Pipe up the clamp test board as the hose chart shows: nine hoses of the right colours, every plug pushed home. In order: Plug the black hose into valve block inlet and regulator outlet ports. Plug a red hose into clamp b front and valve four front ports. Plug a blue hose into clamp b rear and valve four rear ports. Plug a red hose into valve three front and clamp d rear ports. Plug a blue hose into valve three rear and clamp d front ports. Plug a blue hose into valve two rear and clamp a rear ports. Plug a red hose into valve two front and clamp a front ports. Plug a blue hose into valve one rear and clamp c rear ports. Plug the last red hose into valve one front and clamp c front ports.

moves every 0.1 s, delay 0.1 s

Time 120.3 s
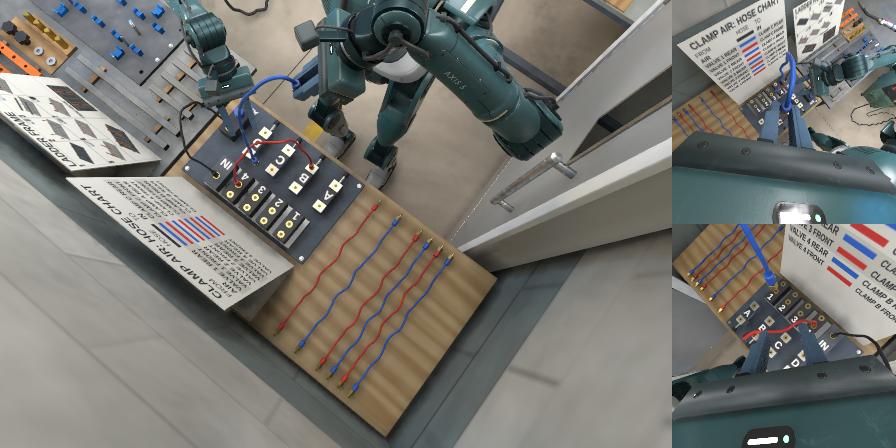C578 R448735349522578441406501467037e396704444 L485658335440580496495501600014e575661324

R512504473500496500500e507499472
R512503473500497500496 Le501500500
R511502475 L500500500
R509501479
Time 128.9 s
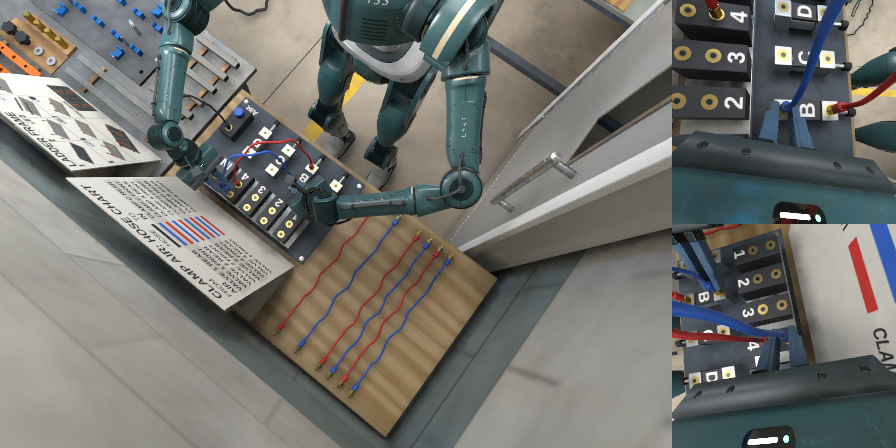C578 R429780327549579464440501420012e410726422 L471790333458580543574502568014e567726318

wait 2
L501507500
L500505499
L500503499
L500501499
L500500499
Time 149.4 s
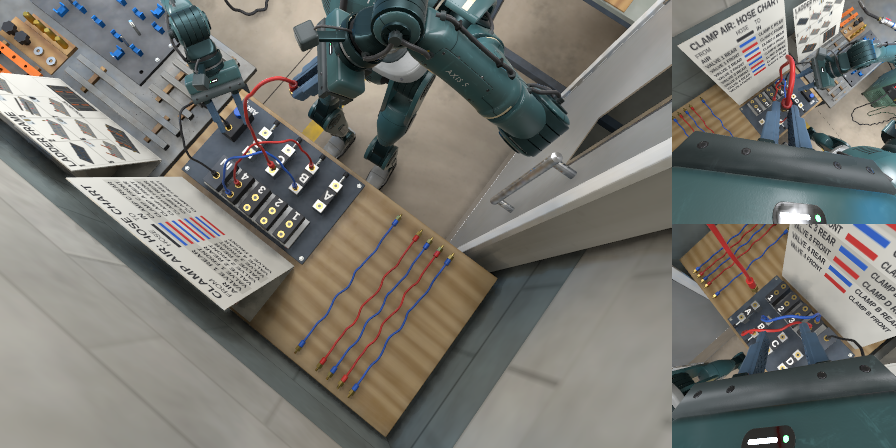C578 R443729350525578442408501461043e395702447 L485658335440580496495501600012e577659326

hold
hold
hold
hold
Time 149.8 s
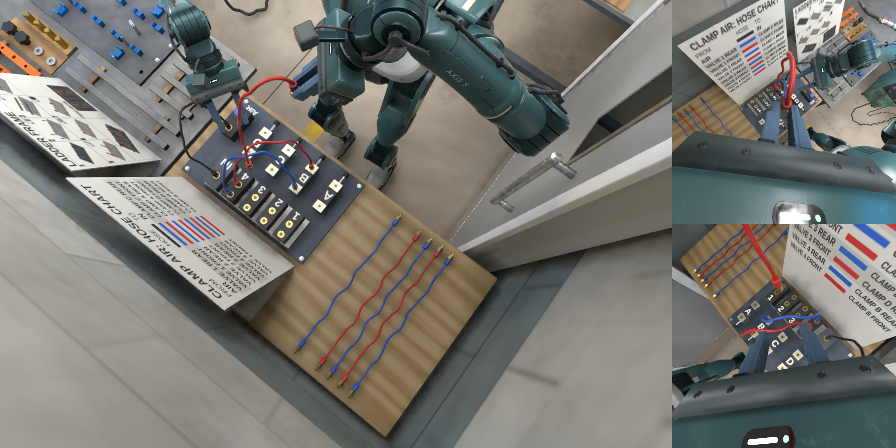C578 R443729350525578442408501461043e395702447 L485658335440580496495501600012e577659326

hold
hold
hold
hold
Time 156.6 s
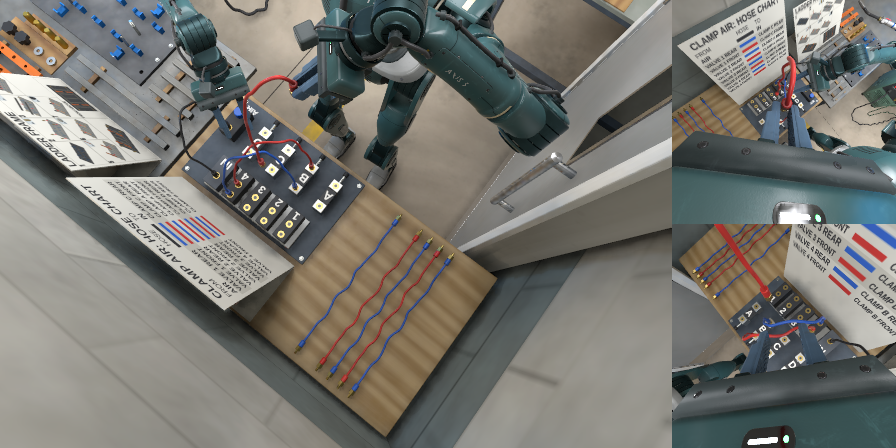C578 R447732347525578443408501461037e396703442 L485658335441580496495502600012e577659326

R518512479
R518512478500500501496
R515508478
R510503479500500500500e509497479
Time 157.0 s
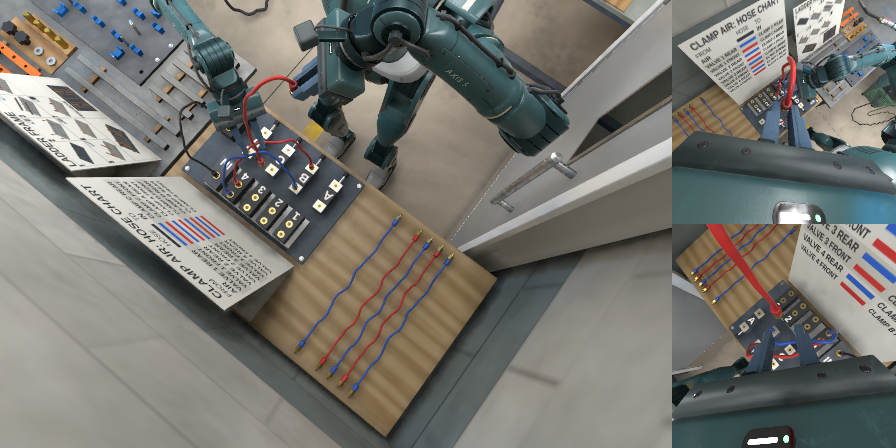C578 R456738337524579444408500460029e401705428 L485658335441580496495502600012e577659326

R506501484 Le498502499
R504500490
hold
R500498499500500500503
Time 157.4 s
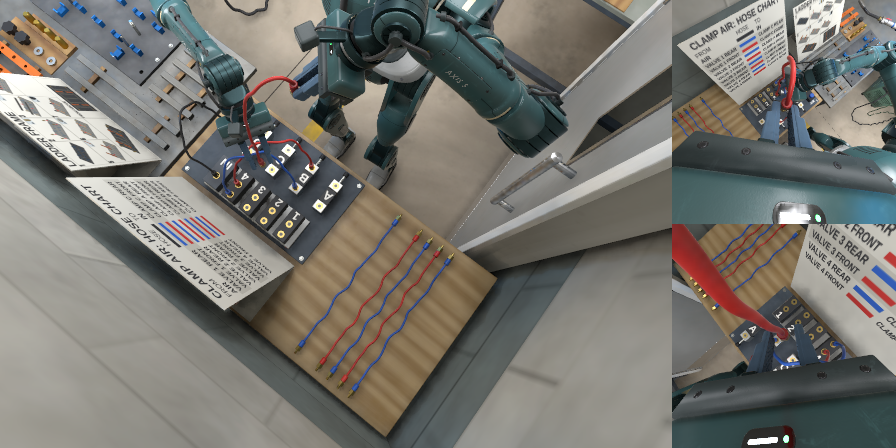C578 R458738331524579444408500461029e403705424 L485658335440580496495501600012e576660325

hold
R500501500500500500496
hold
R500500500
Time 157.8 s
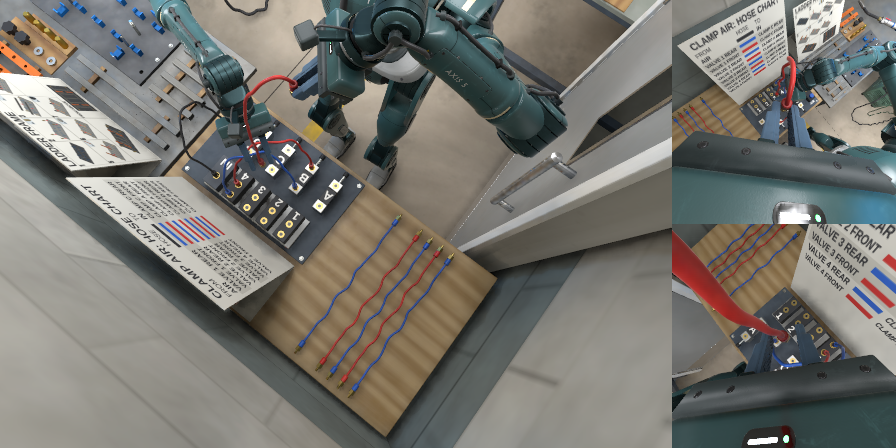C578 R458738331524579444408500460030e403705424 L485658335440580496495502600012e576660325

hold
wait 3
R500500500500500500503
R501500501
R501500501500500500493
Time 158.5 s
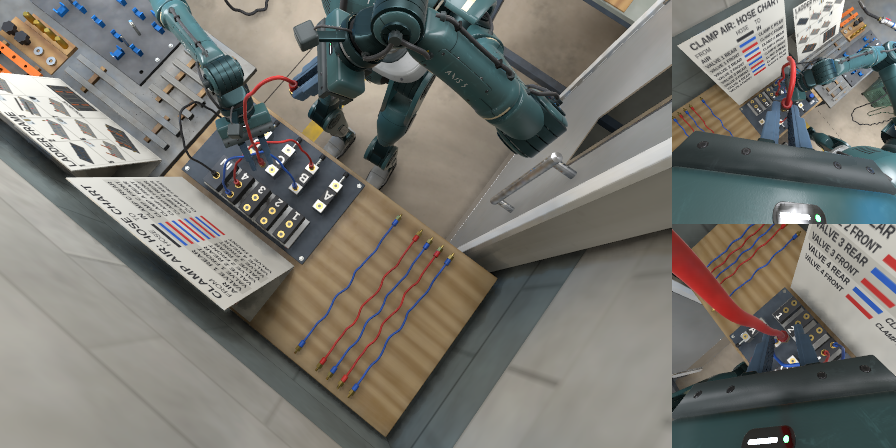C578 R458738331524579444408500461031e403705424 L485658335440580496495501600012e576660325

R501500501
hold
hold
R500500500500500500478
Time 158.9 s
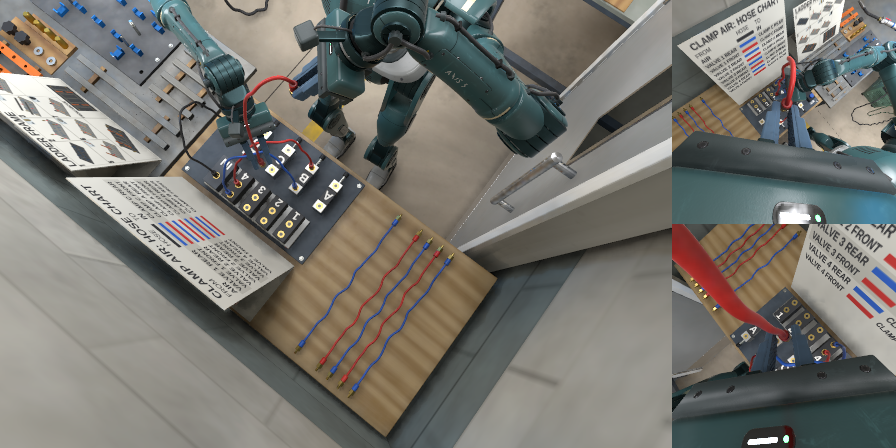C578 R459738331524579444408500461021e403705424 L485658335440580496495501600012e576660325

hold
hold
hold
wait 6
R499497501500501500500 L498504499
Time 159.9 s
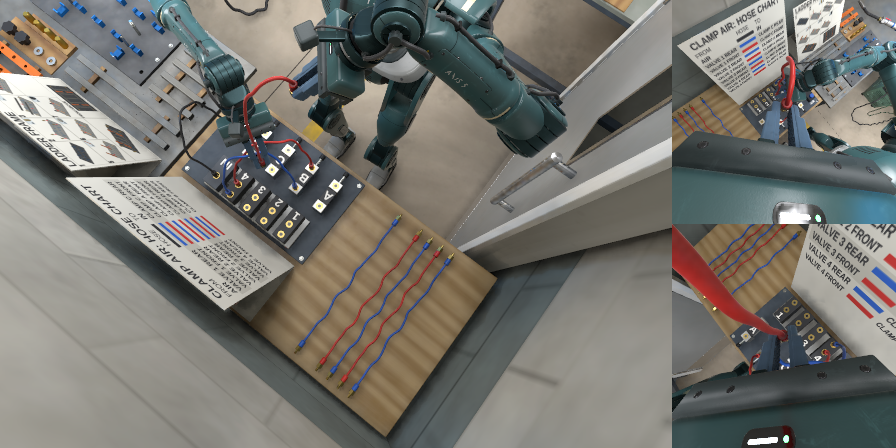C578 R459738331524579444408500461012e403705424 L485658335440580496495501600012e576660325

R498494503500503500500 L496509498500502501500
R497490507500505500500e497490505 L493516494500504500500
R495487510500508500500 L490523491500506500500
R492487512500510500500 L487529489500508500500
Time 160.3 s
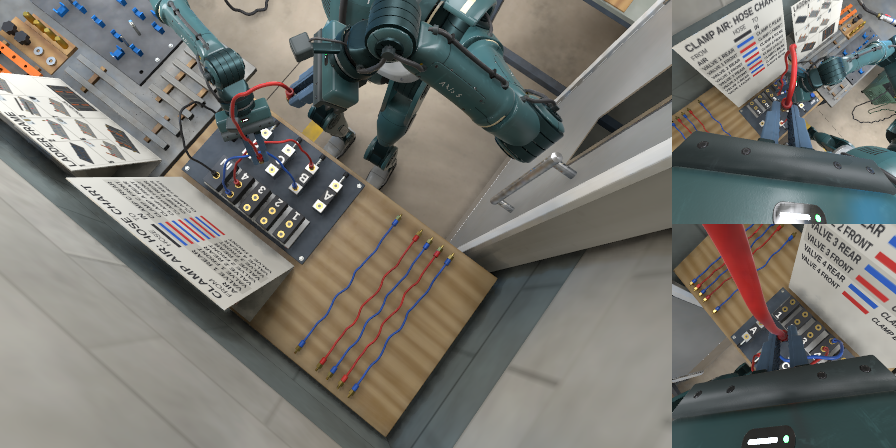C578 R458735333521579443406500466012e403703425 L483663333440580498499501600012e576662324

R490489513501511499500 L486533488500509500500
R489493514501512499500 L486535488500509500500e499518491
R489497514500512500500 L486535489500509500500
R489500514500511501500 L485535490500509500500
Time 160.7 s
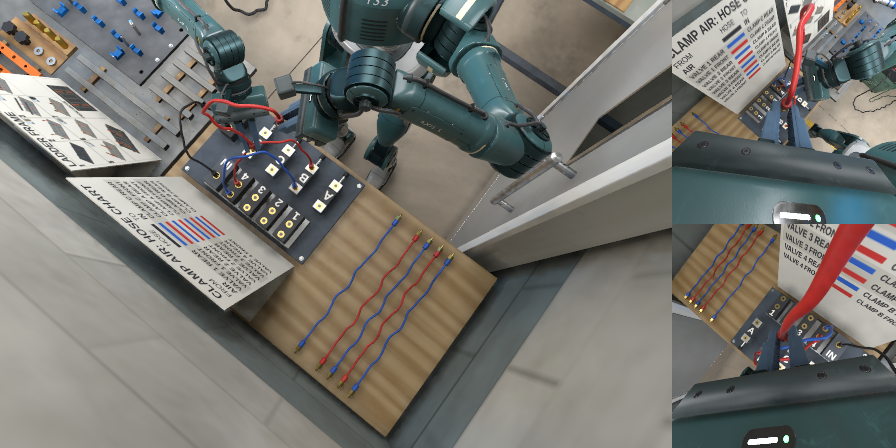C578 R453731338512579440402501482012e401700429 L477677328441580506512501599012e575670320

R489502514500511500500 L484535489500508501500
R489502514500512500500 L484537489500509501500
R490503514500512500500 L484538490500509500500
R490503514500511500500 L484538493500510500500e489516495
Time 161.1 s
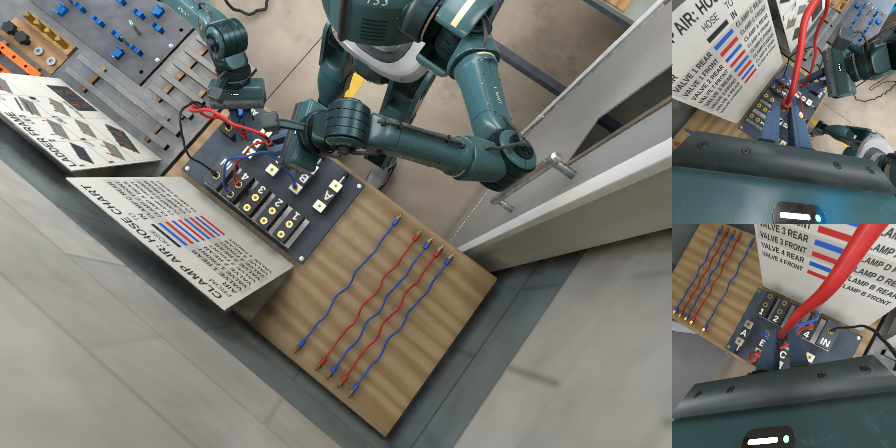C578 R448732344501579439400501499012e399699434 L470693323441580514525501597012e572678316

R490503514500511500500 L483539497499510500500
R490502515501512500500 L483538500499511500500
R491503515501512500500 L482537501500511500500
R490506513500511500500 L481536501500511500500
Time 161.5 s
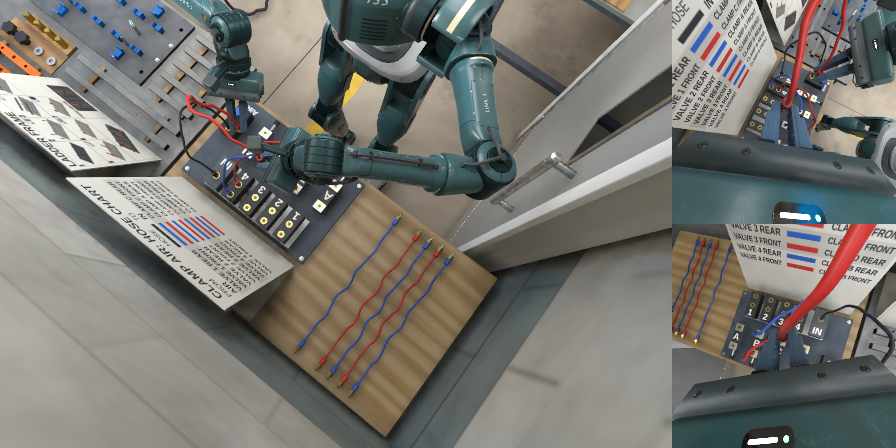C578 R443733351491580440401501516012e398699438 L463709322445580523540502591012e567686314

R490511512500511500500 L481537501500511500500
R491517511500511500500 L481536501500511500500e479516500
R494524509500511500500 L482536502500511500500
R495529507500511500500 L484537501500511500500
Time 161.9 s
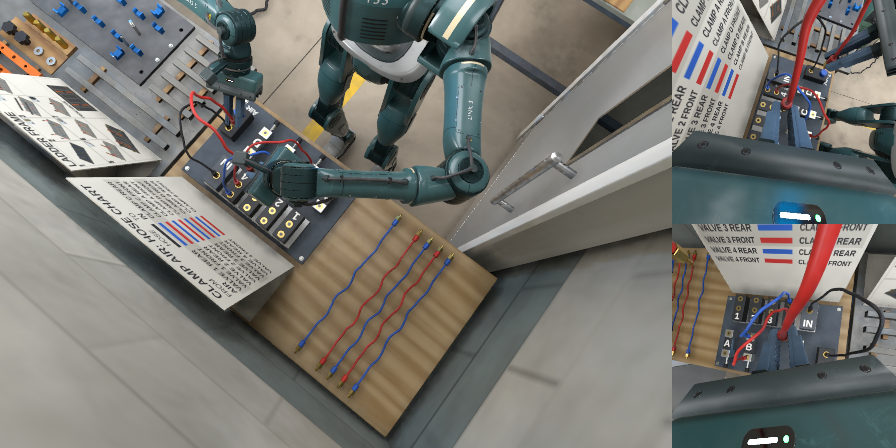C578 R439738355481579442405501532012e397701440 L454724322449580532555501583012e558694313

R496532505500510500500 L486539500500510500500
R496533503500509500500 L488539501500509500500
R496533502500509501500 L491539502499507500500e486516504
R497534503500508500500 L493540502499505500500
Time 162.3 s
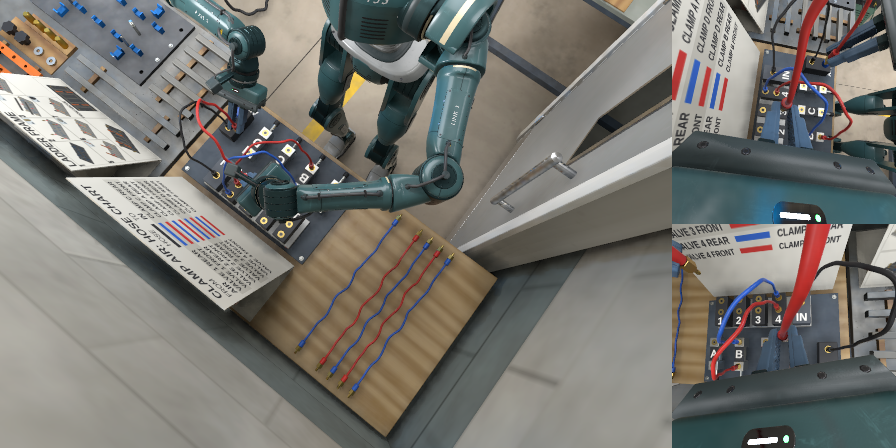C578 R437752357473579446411501546012e398708440 L448741323455580539567501574012e549703315

R498534503500506500500e502516498 L493541502500504501500
R498534502500503500500 L494540503500504500500e491519504
R499533501500502500500 L495540503500503500500
R500532501 L497539501500502500500
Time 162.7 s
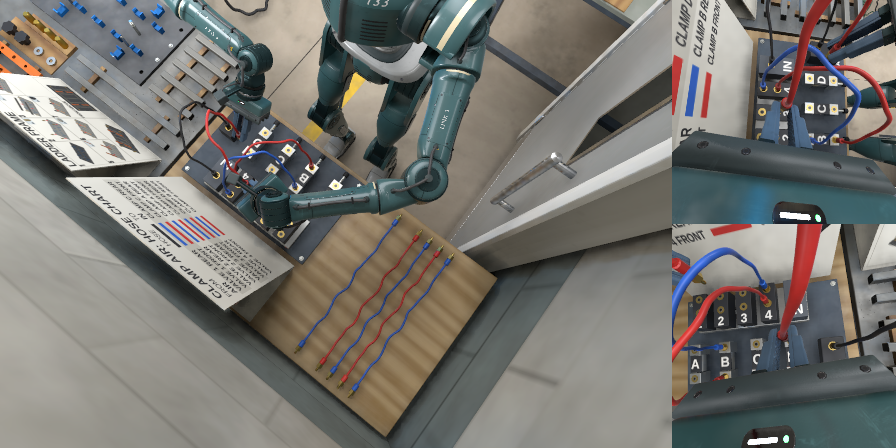C578 R436769358468579448415501553012e399717439 L445761324457580542572502570012e543713317

R501532501 L499542501500502500500
R501529500e504511501 L499538500
R501525500 L499531499
R501518501 L501521499
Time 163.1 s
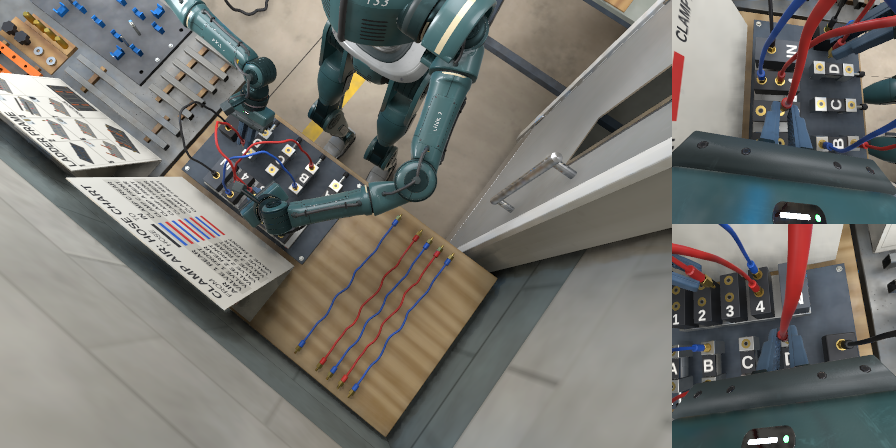C578 R436780358468579448415501553012e400722439 L445775324458580543573501568012e541719319

R500512501 L502514500
R499505500 L501506500
hold
hold
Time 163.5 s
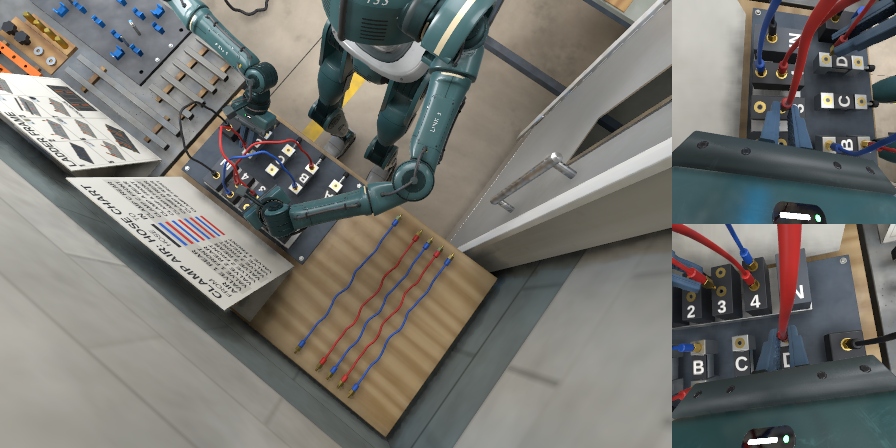C578 R436784359468579448415501553012e401724440 L445780324458580543573502568012e540722320

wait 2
L499500501
L498502502499500499500
L498504502
L498505501
L499505500
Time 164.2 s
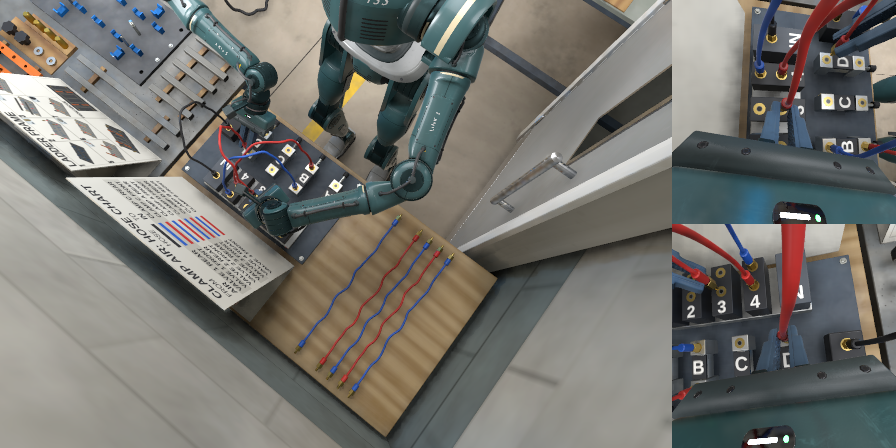C578 R436784359468579448415501553012e401724440 L444781325459581542573502568012e539723321

L499504500
L500504500
L500505500
L500505500
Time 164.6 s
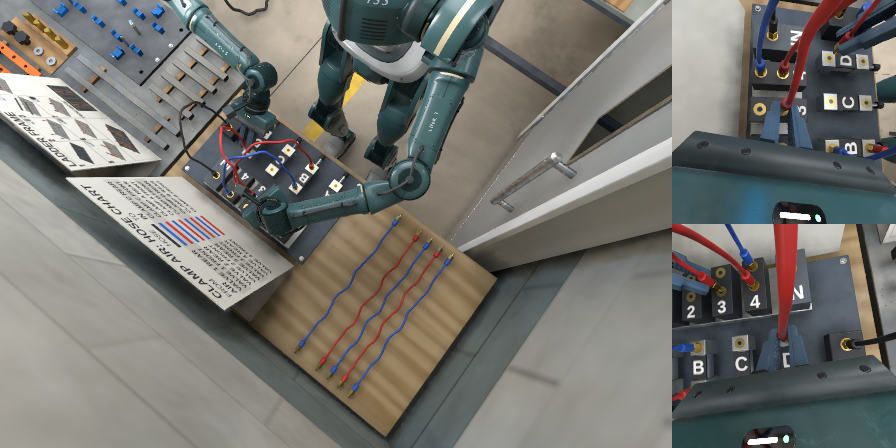C578 R436784359468579448415501553012e401724440 L444783325459581542573502568012e539723321

L500505501
L500507501
L500508501
L500510501
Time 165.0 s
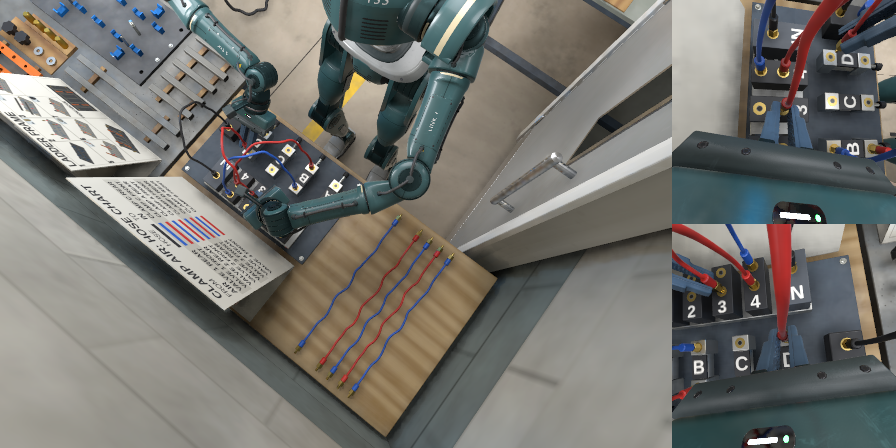C578 R436784359468579448415501553012e401724440 L444784324458580542573502568012e539724322

L500512501
L500514501
L499511501
L498511502
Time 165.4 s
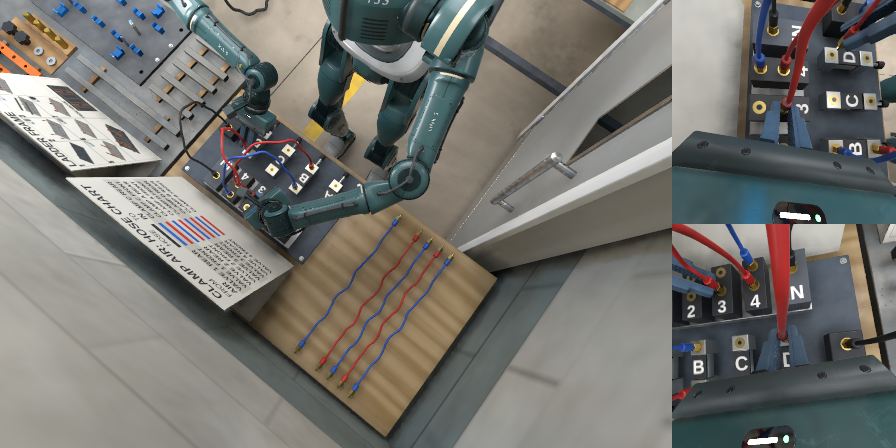C578 R436784359468579448415501553012e401724440 L444786324458580543573502568012e538725322

L498509502
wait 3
L499506502
L499504502
L498503501
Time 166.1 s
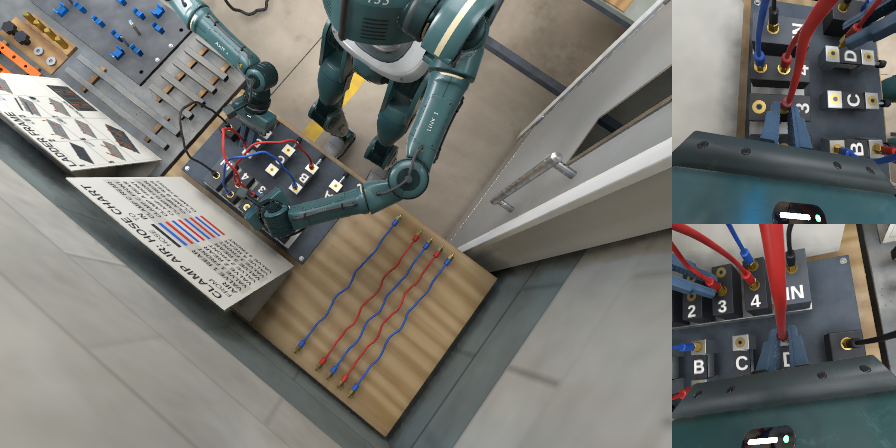C578 R436784359468579448415501553012e401724440 L444786324458580543573502568012e538725322

R500500500 L498502501
hold
hold
hold
R500502499
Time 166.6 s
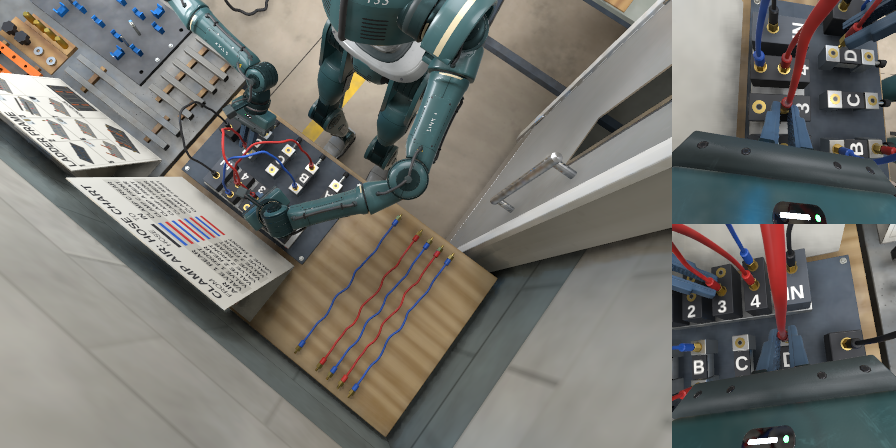C578 R436784359468579448415501553012e401724440 L444786324459581543573501568012e538725322

R499503499
R499505499
R499506500
R500506500
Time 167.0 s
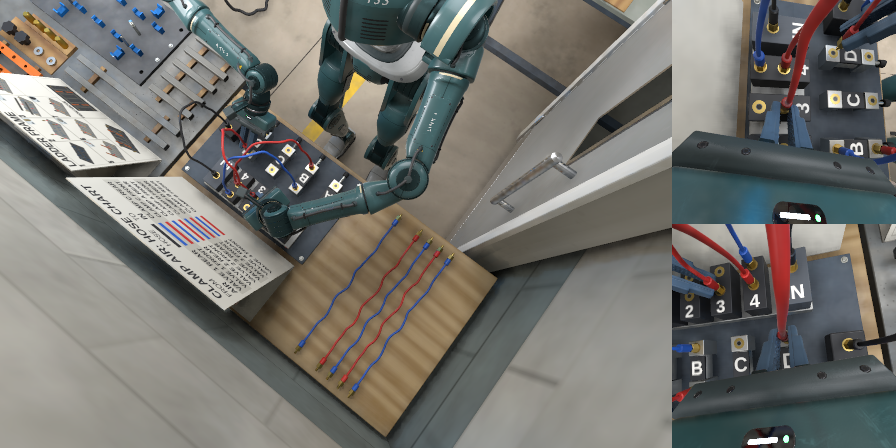C578 R436785358468579448415501553012e402725440 L444786324459581543573501568012e538725322

R500505500
R500505499
R500505499
R500505500
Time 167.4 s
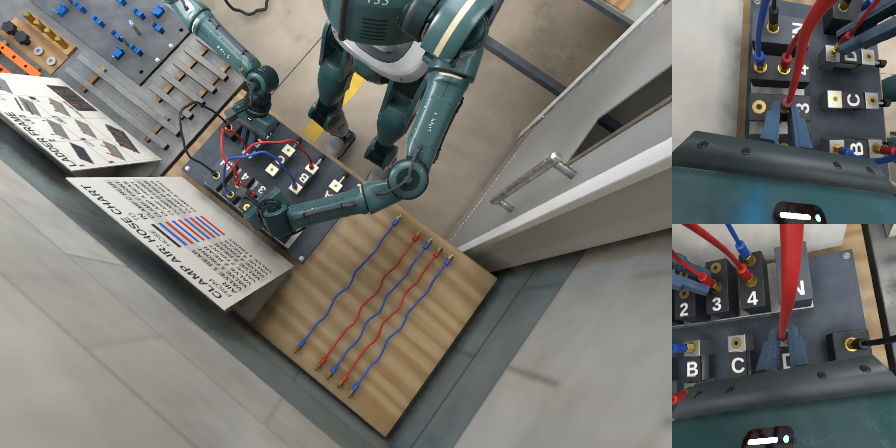C578 R436788358468579448415501553012e402726439 L444786324459581543573501568012e538725322

R500505500
R500506500
R500507500
R500508500
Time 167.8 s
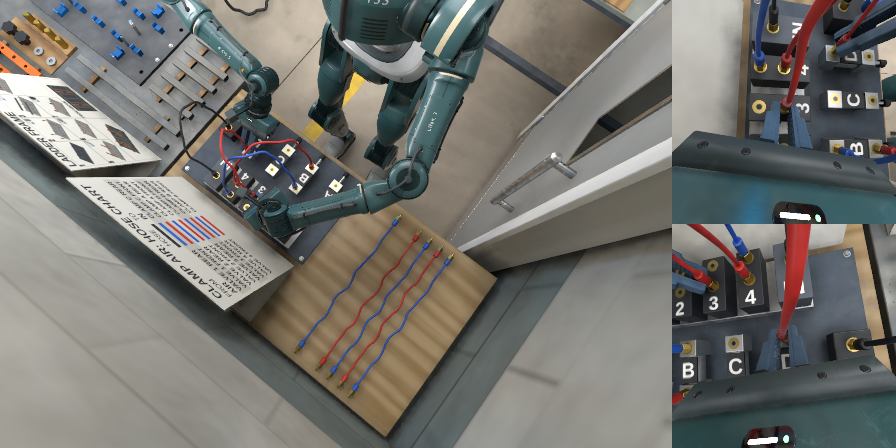C578 R436789358468579448415501553012e402727440 L444786324459581542573502568012e538725322

R500509500
R499510500
R499511500
R499509500
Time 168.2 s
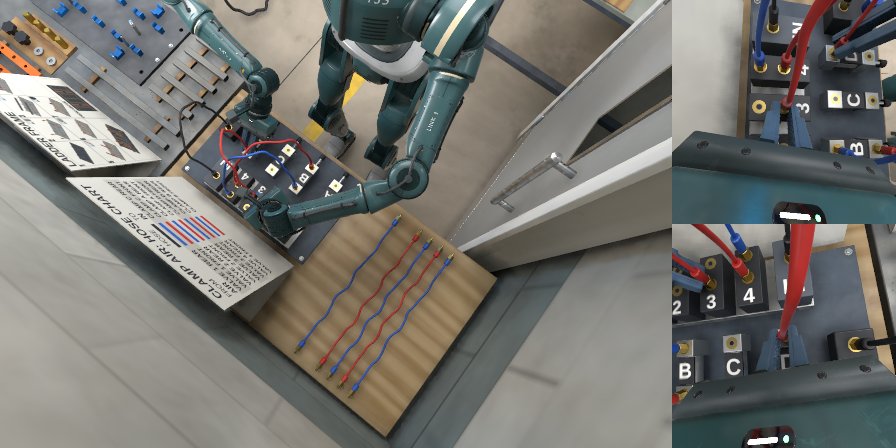C578 R436790358468579447415501553012e403728440 L444786324459581542573502568012e538725322

R499509499
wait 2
R499507500
R499506500
R500504500
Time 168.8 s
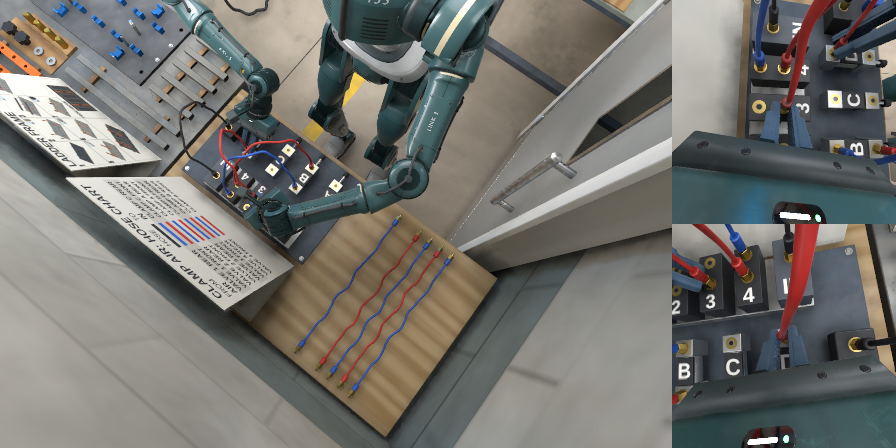C578 R436790358468579447415501553012e403728440 L444786324459581542573502568012e538725322

R500503500e499497497
Le499498499
hold
hold
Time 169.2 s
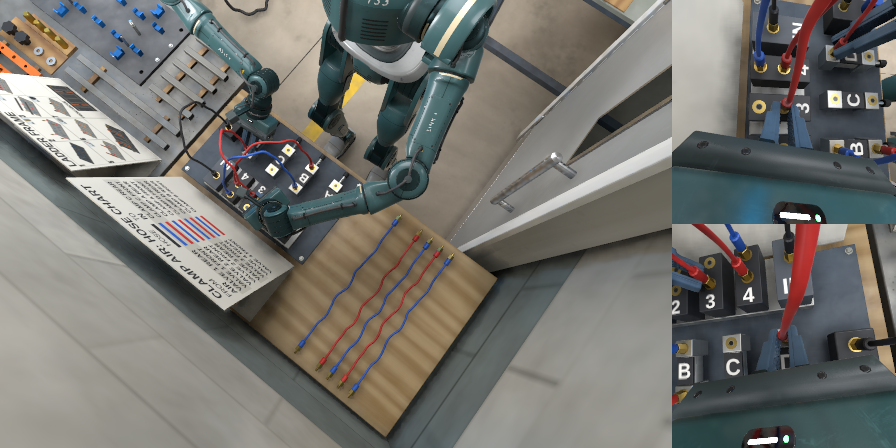C578 R436790358468579448415501553012e402727439 L444786324459581542573502568012e538725322

hold
R500501500 L498501501
R500500501501500500514 L498501501500500500514
R500500501501500500508 L498501501500500500509
hold
R500499500 L500500500
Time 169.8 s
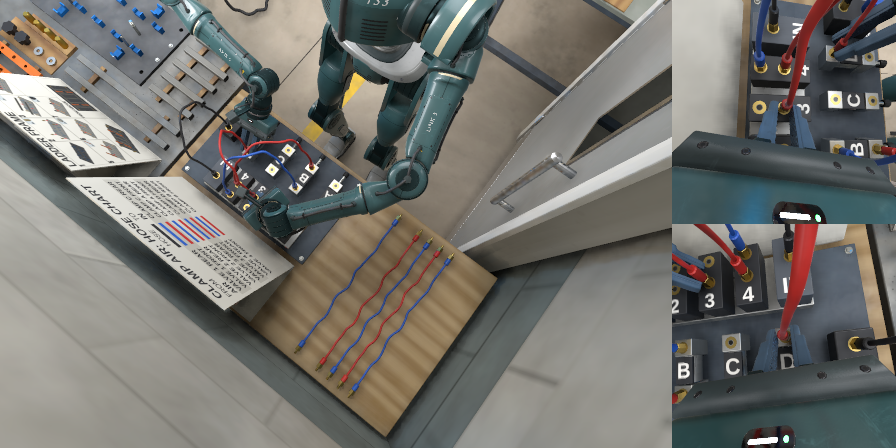C578 R436791359468579448415500553020e402727439 L444786325459581543573501568021e538725322

hold
hold
hold
R501499501 L502497497
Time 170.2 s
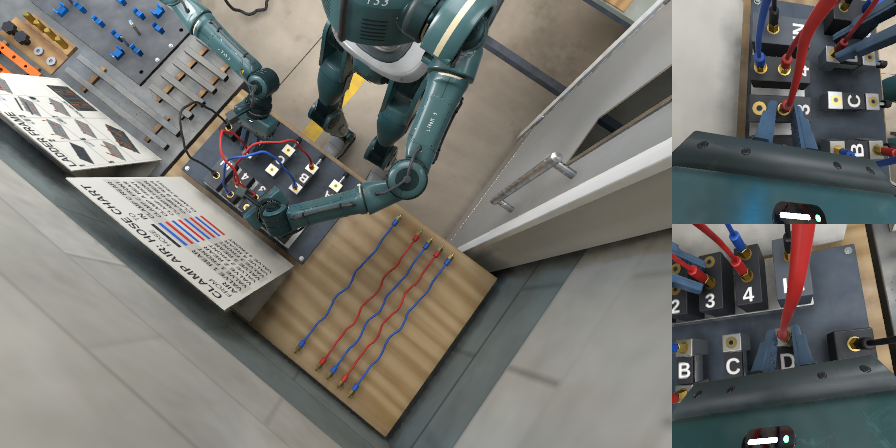C578 R436790359468580448415500553020e402727439 L444786325459581542573501568021e538725322

R502497503 L506493494
R504492506 L513486489499498499500
R506488508 L521481486498496498500
R506485509500499500500 L531477485497493496500
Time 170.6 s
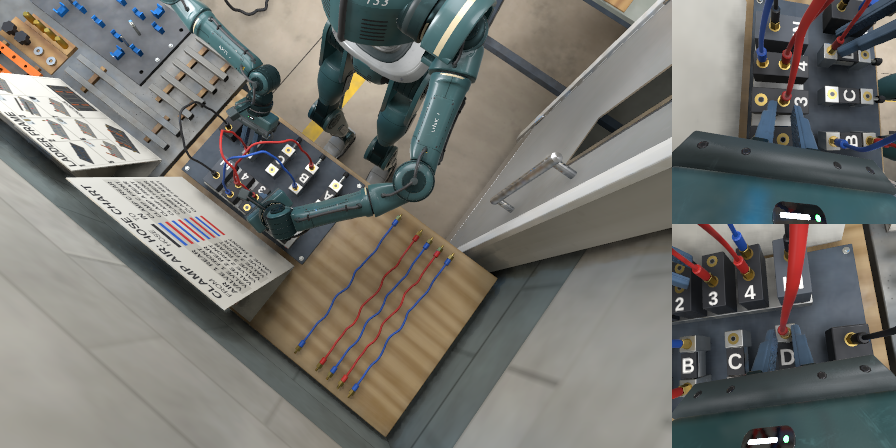C578 R437788360468580448415501553020e402726440 L448782321459582541572501570021e541723320

R504482509 L539476487496490494500e541475485
R503480509499498500500 L542476488494488492500
R505479508499498500500 L542478489494487492500
R503479506499498501500 L540480490494487491500
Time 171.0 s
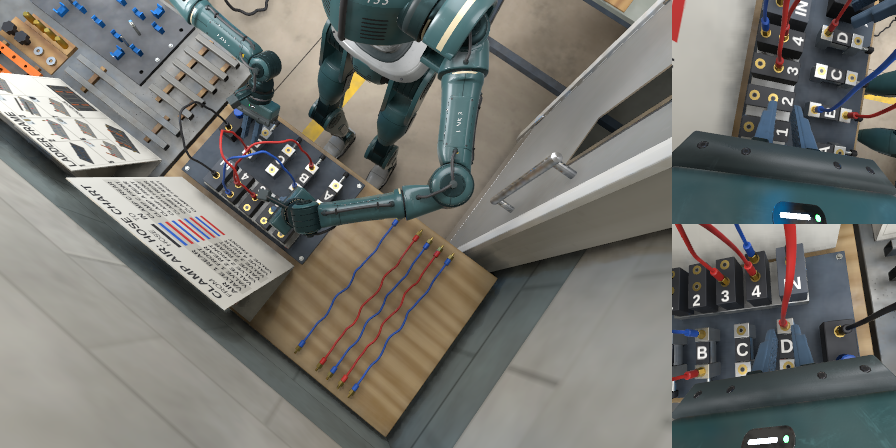C578 R439779365470579447414501551020e400722443 L467771315462588526558501581021e562711314

R502477504500497501500 L538481489494487491500
R500477504500497500500 L534485491496488490500
R498477504499496500500 L529490493497488489500
R499477504499495500500e494484509 L522496493498488488500
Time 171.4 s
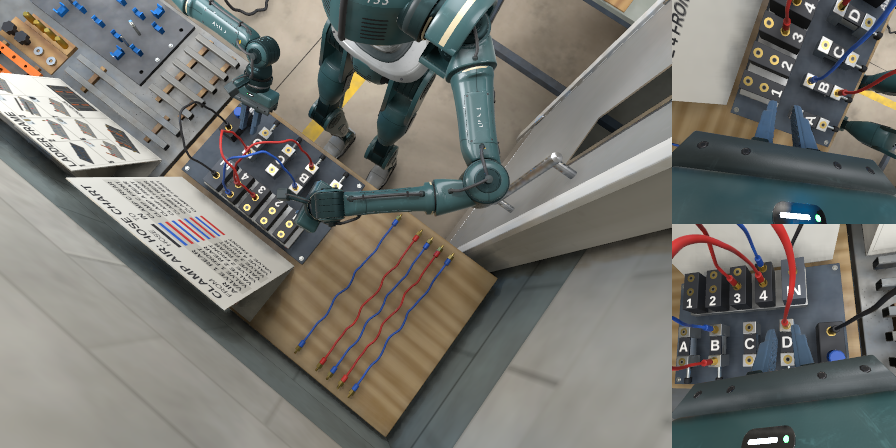C578 R440770366471579445412501548020e399719444 L481764312469594515544500590021e572705314

R500477504500494500500 L517501493500488487500e497489499
R500478502500493500500 L515503494500488487500
R498479500500493500500 L515502494500488488500
R498481498500492500500 L515501494500489488500
